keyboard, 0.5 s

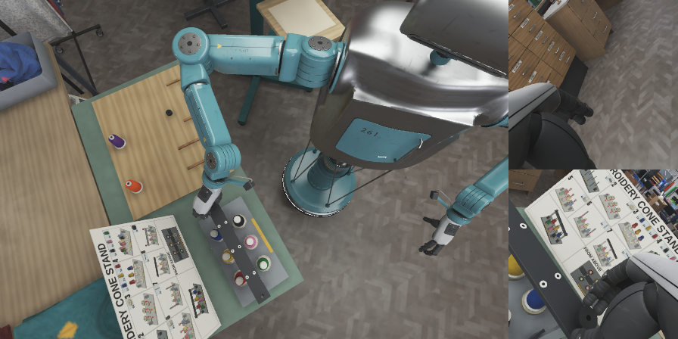R -151 738 118, 0 100 1, -67 1 -74, 29, tips 15 25 124, 21 69 125, 3 69 125. L 610 942 42, 0 100 0, 28 0 96, 96, tips 15 12 123, 21 -106 124, 4 -106 125. Base. Camera 928, -3 95 31, 100 3 0

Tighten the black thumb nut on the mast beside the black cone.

R> f1 w1 q46 middle 1 1 0
